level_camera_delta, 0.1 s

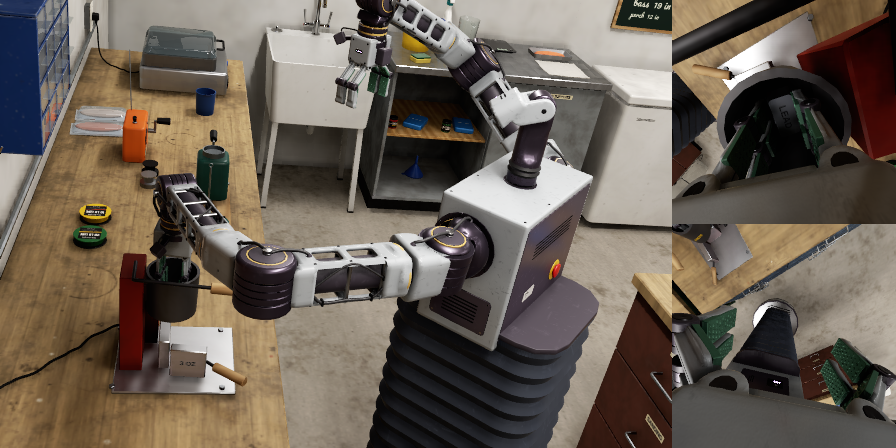R 143 616 1692, 0 100 0, 60 0 80, 112. L -223 1014 1464, 0 100 0, -100 0 3, 30. Camera 1231, 7 49 87, 99 -14 0

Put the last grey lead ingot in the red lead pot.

R500500500500500500500 L500499500500500500486
